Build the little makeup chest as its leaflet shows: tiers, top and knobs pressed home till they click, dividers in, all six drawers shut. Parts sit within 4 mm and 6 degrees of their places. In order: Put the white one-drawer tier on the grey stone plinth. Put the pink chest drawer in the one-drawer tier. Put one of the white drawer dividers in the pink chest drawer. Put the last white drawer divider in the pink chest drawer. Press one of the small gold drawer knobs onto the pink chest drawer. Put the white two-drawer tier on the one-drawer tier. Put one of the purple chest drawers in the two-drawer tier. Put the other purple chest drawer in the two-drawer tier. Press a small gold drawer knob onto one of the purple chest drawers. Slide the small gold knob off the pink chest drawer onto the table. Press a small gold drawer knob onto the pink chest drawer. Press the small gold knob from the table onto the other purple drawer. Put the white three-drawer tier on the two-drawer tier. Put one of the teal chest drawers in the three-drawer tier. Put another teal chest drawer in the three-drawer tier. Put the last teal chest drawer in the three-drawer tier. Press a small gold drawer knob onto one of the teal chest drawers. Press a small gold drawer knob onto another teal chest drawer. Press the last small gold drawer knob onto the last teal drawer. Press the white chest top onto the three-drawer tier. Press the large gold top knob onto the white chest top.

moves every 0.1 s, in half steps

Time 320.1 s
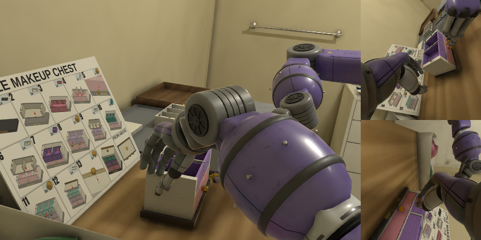C519 R529584416421559514482499402002t515534624i516558626m506545562r490543556e590536502 L498576392464592512515519403036t515479624i521427625m504428625r487428621e563557310

R484502488
R489500493
R495500497
hold
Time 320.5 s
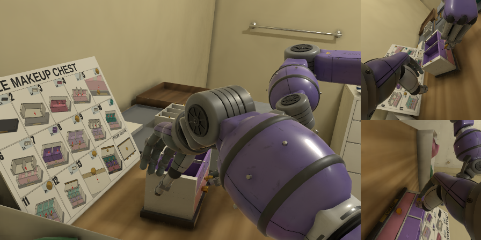C519 R525585414420558514483500401002t515534624i516558626m506545562r490543556e588536500 L498576392464592512515519403036t515479624i521427625m504428625r487428621e563557310

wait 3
R498502501
hold
R498502501
R496502501
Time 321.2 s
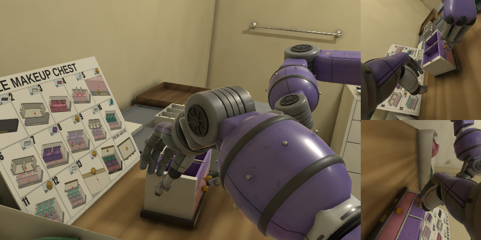C519 R525585414420558514483500401002t515534624i516558626m506545562r490543556e589536500 L498576392464592512515519403036t515479624i521427625m504428625r487428621e563557309

R495502503
hold
R498502501
R496500501
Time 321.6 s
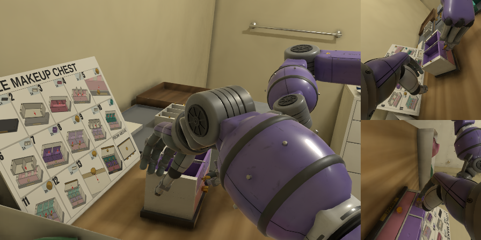C519 R524585414420558514483500402002t515534624i516558626m506545562r490543556e589536500 L499576392464592512515519403036t515479624i521427625m504428625r487428621e563557309

hold
hold
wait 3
R498500500
R498502501
